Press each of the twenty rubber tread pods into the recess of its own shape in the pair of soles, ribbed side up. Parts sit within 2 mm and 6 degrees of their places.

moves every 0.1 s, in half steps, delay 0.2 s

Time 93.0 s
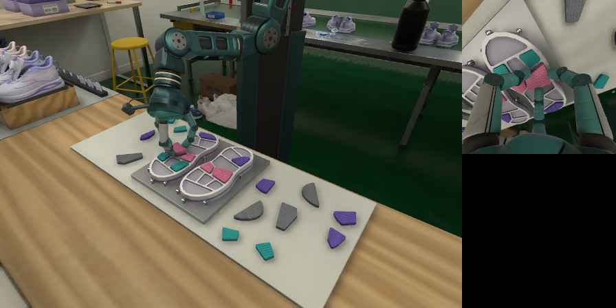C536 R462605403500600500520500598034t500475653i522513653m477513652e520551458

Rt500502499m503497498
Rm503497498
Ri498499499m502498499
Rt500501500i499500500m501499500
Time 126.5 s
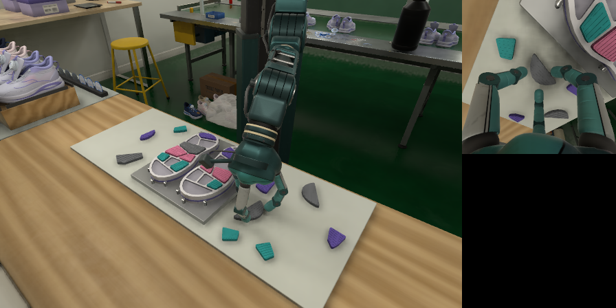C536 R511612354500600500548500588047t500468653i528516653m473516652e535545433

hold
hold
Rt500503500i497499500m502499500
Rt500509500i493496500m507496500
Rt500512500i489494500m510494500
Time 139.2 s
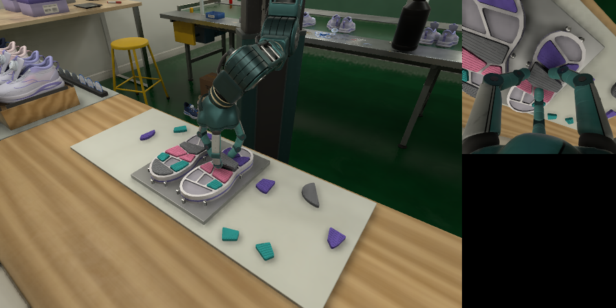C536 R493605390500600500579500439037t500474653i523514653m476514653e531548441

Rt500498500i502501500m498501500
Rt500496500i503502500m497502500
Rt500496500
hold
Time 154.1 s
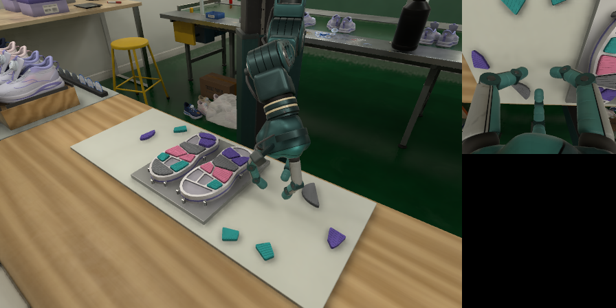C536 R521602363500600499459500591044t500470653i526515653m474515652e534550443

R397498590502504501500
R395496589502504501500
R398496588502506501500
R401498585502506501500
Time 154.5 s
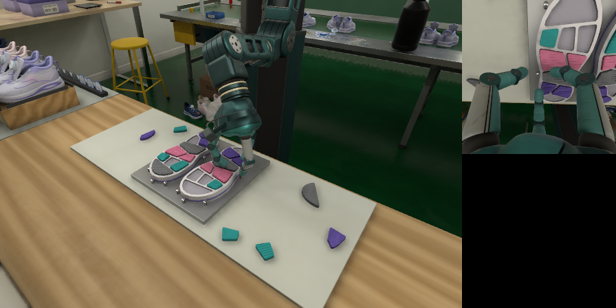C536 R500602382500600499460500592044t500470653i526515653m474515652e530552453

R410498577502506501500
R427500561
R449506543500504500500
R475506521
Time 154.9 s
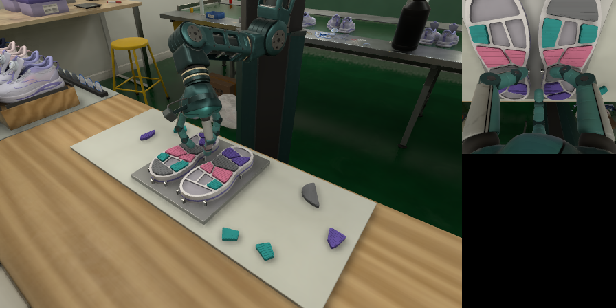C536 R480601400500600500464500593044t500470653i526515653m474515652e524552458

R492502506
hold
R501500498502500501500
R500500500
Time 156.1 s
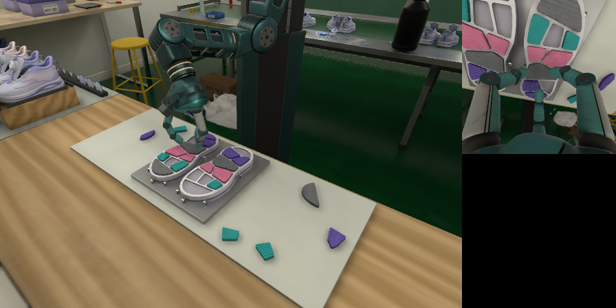C536 R474600404500600500436500577044t500470653i526515653m474515652e517549455

R502504501501492498500
hold
hold
R501508498
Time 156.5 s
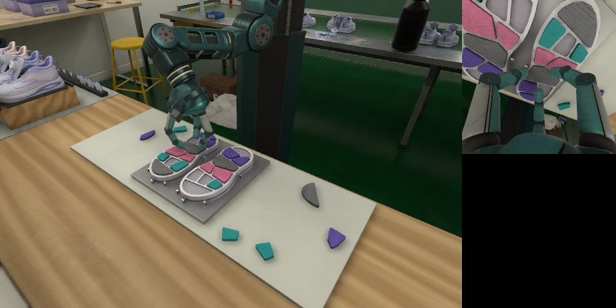C536 R475602403500600500422500562044t500470653i526515653m474515652e514548453

R499516498
R499516498
R500510500
R503504505
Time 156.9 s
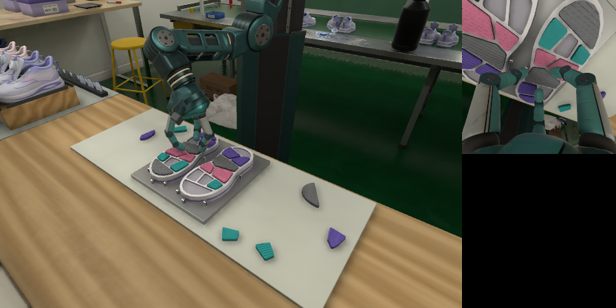C536 R475604403500600500422500562044t500470653i526515653m474515652e514548453

R503502509
R503500511
R503500509
hold
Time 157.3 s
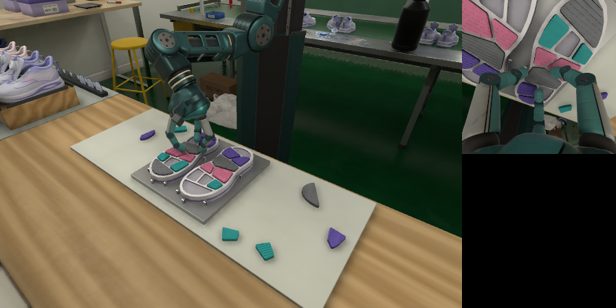C536 R475605404500600500422500563044t500470653i526515653m474515652e515548453

R501498502
R502494501
R499488498498500501500
R487488475489500503500
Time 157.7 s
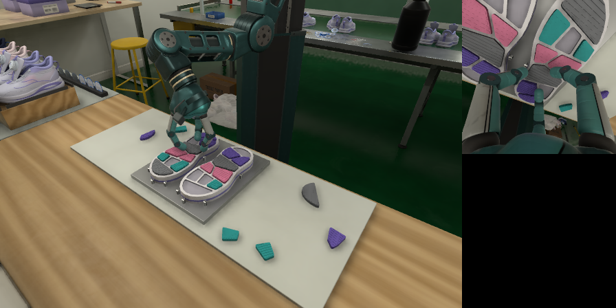C536 R475604405500600500422500562044t500470653i526515653m474515652e515549454

R477494458480500504500
R481508465482500503500
R491518487
R498514499
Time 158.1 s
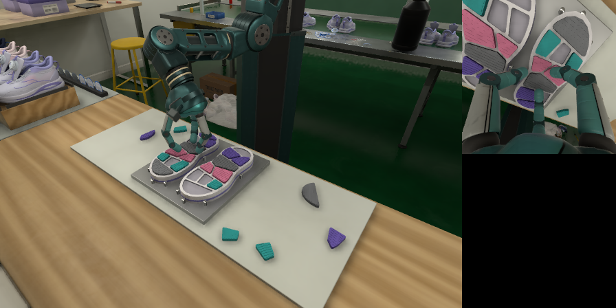C536 R472603399498600491422504562044t500470653i526515653m474515652e514548453

hold
R500504500m499501502
Rm498501502
R501502498
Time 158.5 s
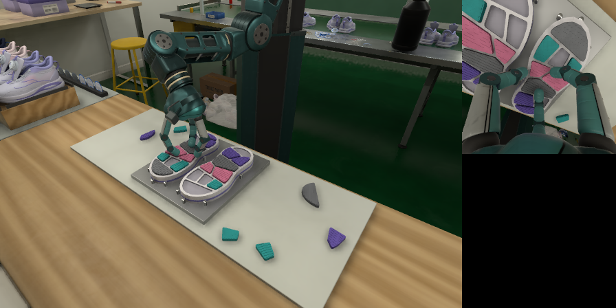C536 R472605399498599489422505562043t500470653i526515653m475514651e513548453

R501492498m497502502
R503480497t500503500i497498500m501500501
R522482484502502499500t500504499i495497499m504498499
R546492466505506497500t500513496i484491494m516490493
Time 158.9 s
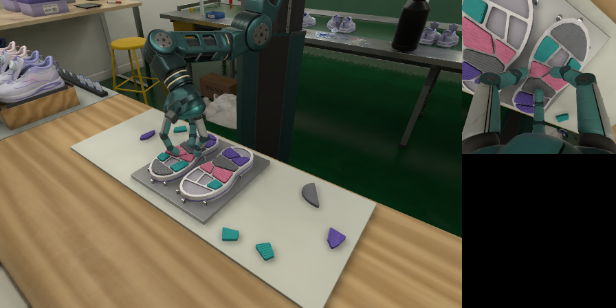C536 R472603398498599489422505562044t500470653i526515653m473515653e513548453

R574500443507512498500t500502500i498499500m503498499
R591502428509514499500t500508498i490494496m511494496
R602502420509514499500t500496502i506504503m494503503
R602500420507516498500
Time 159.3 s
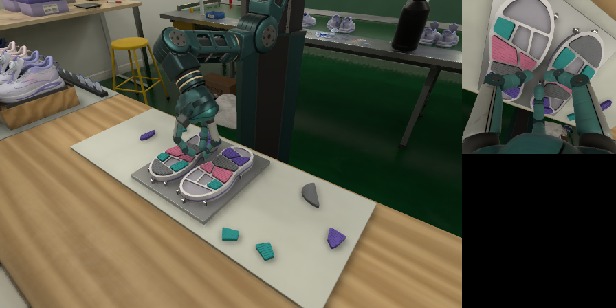C536 R483602390499600493426504567025t500478651i517510650m482510650e517549451

R604500421505518497500t500495502
R604500421505518497500
R604500421502518499500
R604500421500520500500
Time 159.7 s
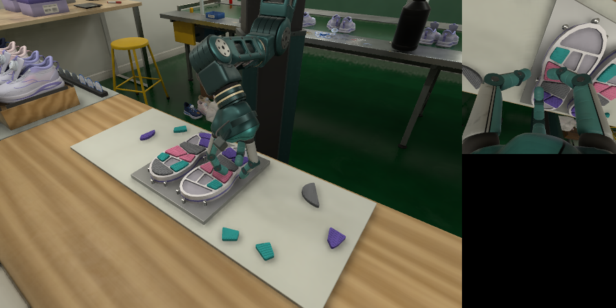C536 R504602373500600499434500575033t500475652i522513652m478512652e525549445

R604500421498522499500
R604500421498524499500
R601500422498524499500
R601502424498524499500
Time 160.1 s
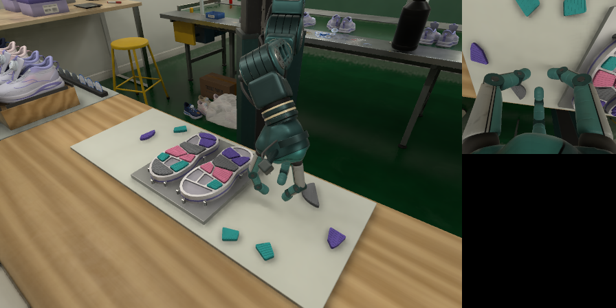C536 R526602357500600501446499584034t500475653i522513653m478513652e533546436

R592510432498524499500
R578520442498522499500
R547534464498514499500
R515542486
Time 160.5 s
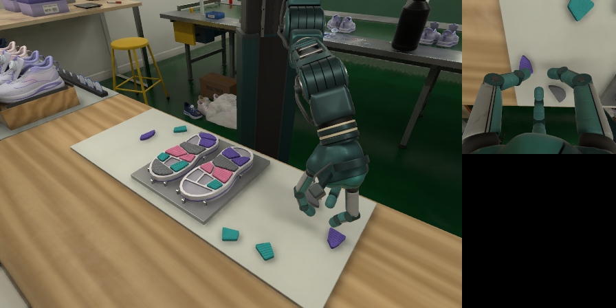C536 R546604342500600501461499592034t500475653i522513653m478513652e541540425

R498532499
hold
hold
hold
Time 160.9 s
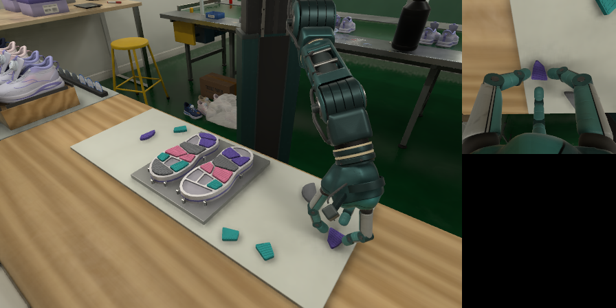C536 R550610338500600500465500594034t500475653i522513653m478513652e545535419

R498514499
R497526497
R497526497
R499518498
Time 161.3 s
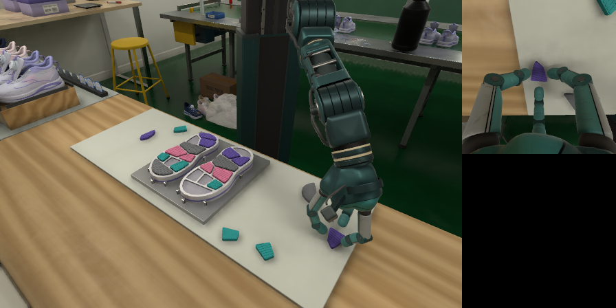C536 R550612338500600500465500594034t500475653i522513653m478513652e544535418

R500508500499500502500
hold
hold
Rt500503500i498499500m502499500
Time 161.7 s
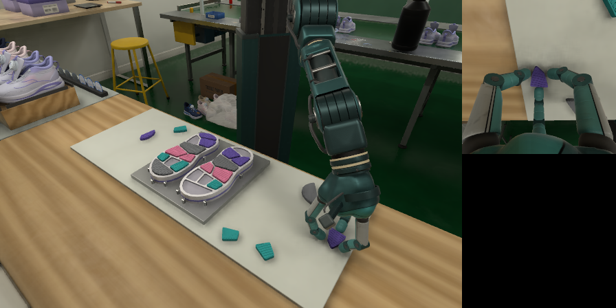C536 R550615338500600500465500594034t500475653i522513652m478513652e544533416

Rt500505500i496498500m504498500
Rt500505500
Rt500505500i496498500m504498500
Rt500501500i499500500m501500500
Rt500504498i495497498m504498498
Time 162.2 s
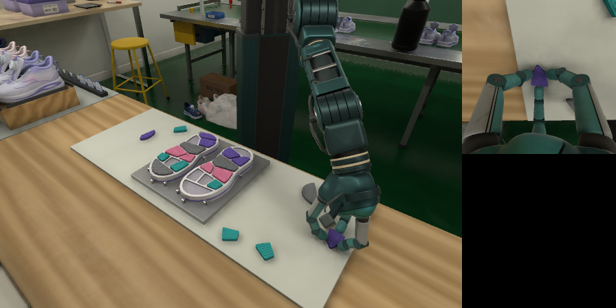C536 R550615338500600500465500594028t500478653i520511652m480511652e544533416

Rt500506497i493496496m507496496
R499500502m507496497
R500482500i493496497
R499460502498496499500t500505498i494497498m505497498
R491442508490486499500t500504499i495497499m504498499
R483438520483476501500i495497498m505497498
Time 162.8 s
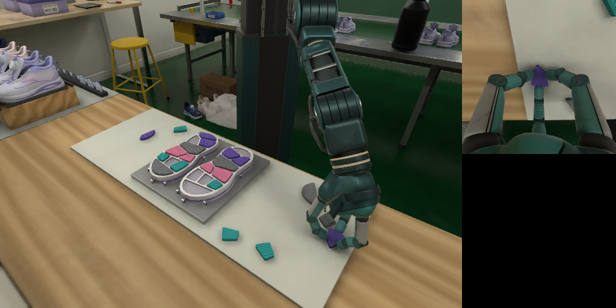C536 R550614338500600500465500594025t500480652i518511652m482511652e544534417

R468446536475458505500t500505498i494496497
R453462550472436510500i493496497m506497498
R441476562471420518500m507496497
R436484566472412525500
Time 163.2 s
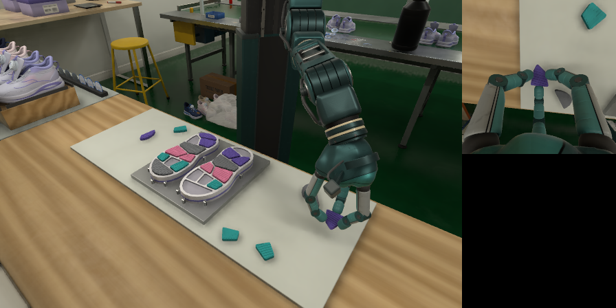C536 R546602341499599488450510586025t500480653i518511652m482511652e542543429

R433488567475412532500
R433488567478414539500
R433488567480416546500
R435490568482418551500
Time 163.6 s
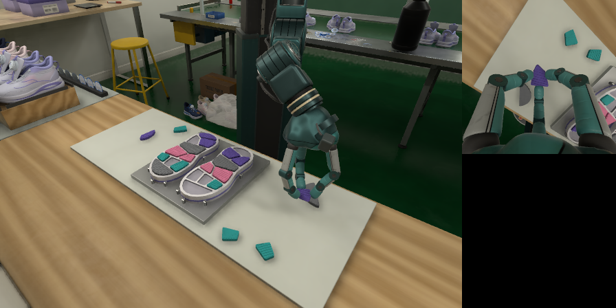C536 R533598354496594467409510540025t500480652i518511652m482510652e537550444

R435490568487422557500
R435490568489426564500
R435492568493430569500
R435492568499436573500
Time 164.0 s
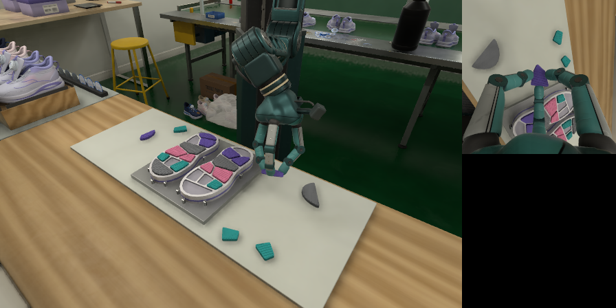C536 R520595368488585449404477485025t500480652i518511652m482510652e536554454

R435494568507440573500
R433496567517442574500
R433500567528442571500
R434502566540444567500
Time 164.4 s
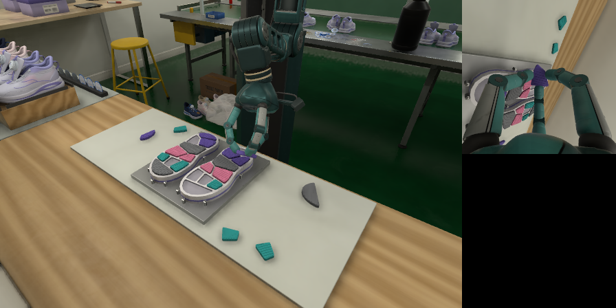C536 R506593382474574438443437448025t500480652i518511652m482510652e540556465

R432506565552444556500
R433508561562444544500
R434514559569442527500
R435520555574440510500
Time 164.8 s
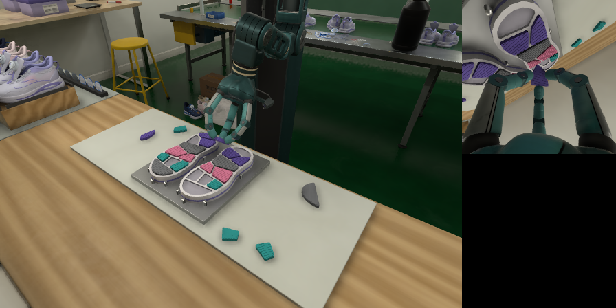C536 R492593396465576445500441419025t500480652i518511652m482510652e542557469

R436528552574440489500
R442532545569444473500
R454532534554454468500
R467530525537466474500
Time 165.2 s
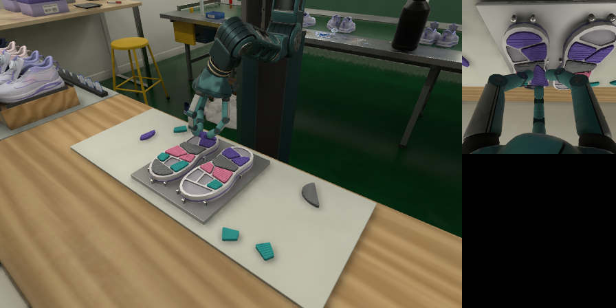C536 R479597408477594474543486411025t500480652i518511652m482510652e536555461

R483520516522480484500
R494508506
Ri494496497m505498498
Rt500503499i495497498m504498499
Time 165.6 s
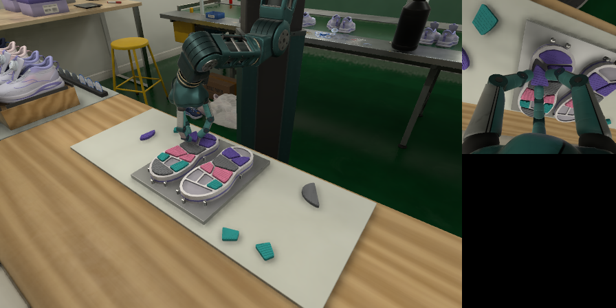C536 R473604415500600499563500422025t500480652i518511652m482510652e526551452

R500500500m504498499
hold
Rm504498498
R501502502500502500500i496497498m504499498
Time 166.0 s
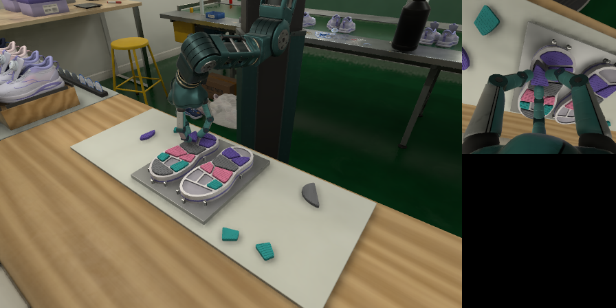C536 R472604415500600500564500423025t500480652i518511652m482511652e526551452

R503504505m504499498
R503506505500502500500m504499499
Rt500503499m503499499
Ri496498498m503499499
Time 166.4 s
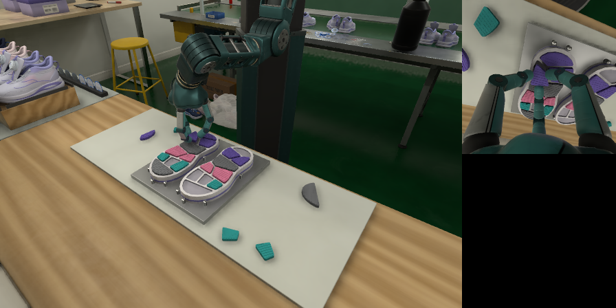C536 R473604415500600500563500422025t500480652i519511652m482511652e526551452

Rt500502499m503499499
R500500500i497498499m503499499
Rm503499499
Rt500502499i498499499m502500499
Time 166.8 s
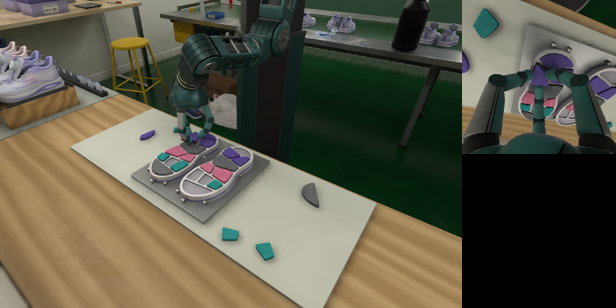C536 R473605416500600500563500422025t500480652i519511652m481511652e526551452

Rt500501500i499499500m501500500
Rt500499500i500500499m499500500
Rt500498500i501501500m499501500
Rt500498500i502501500m498501500
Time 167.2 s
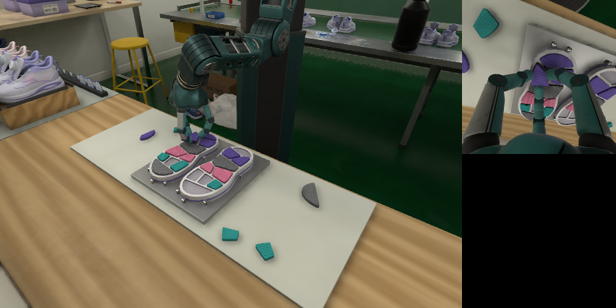C536 R473605416500600500563500422026t500480652i519511653m481511652e526551452

Rt500497500i502501500m497501500
Rt500496500i502501500
Rm498501500
hold
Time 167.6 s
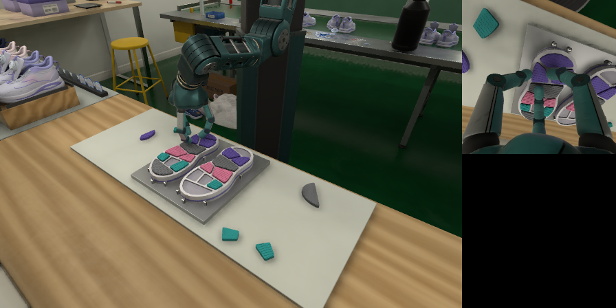C536 R473605416500600500563500422031t500477653i521512652m479512652e526551452

hold
R501500502
R505500512
R509498519
R506492514i501500500
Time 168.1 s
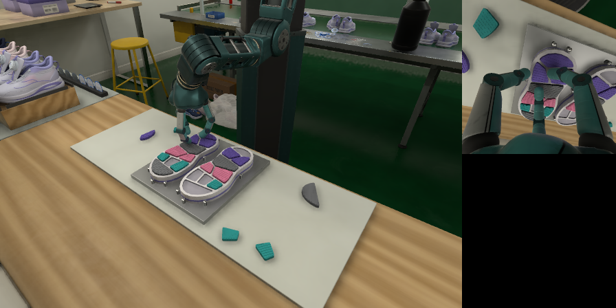C536 R473605416500600500563500422035t500474652i522513652m478513653e526552453

R498486501499500502500
R474490488498500512500
R458496481497500522500
R467508486
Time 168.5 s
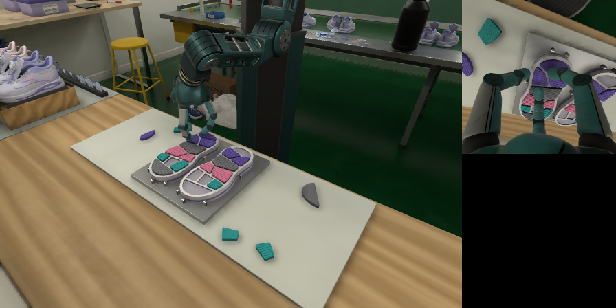C536 R474603418499600500563500422035t500474652i522513652m478513653e527552455

R487516494498500506500
R498512499
hold
hold
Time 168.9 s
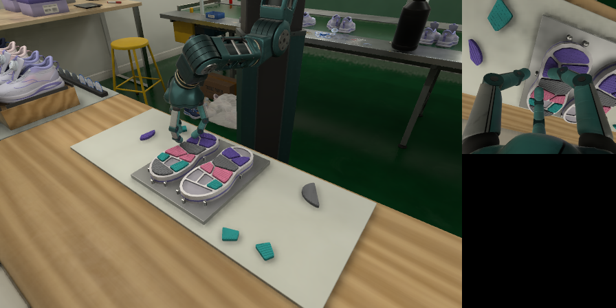C536 R467604415489599498562505422035t500474652i523513652m478513653e527552453

hold
R500490500
R495478503
R473482515502500494500
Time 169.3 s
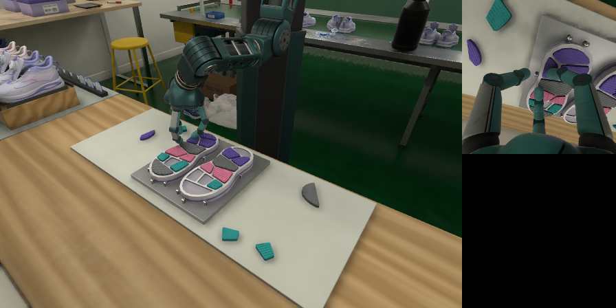C536 R467605415489599498562505422035t500474652i522513652m478513653e527552453

R443496531502500488500
R410504548503498484500
R388504560502494486500
R382508564502492492500
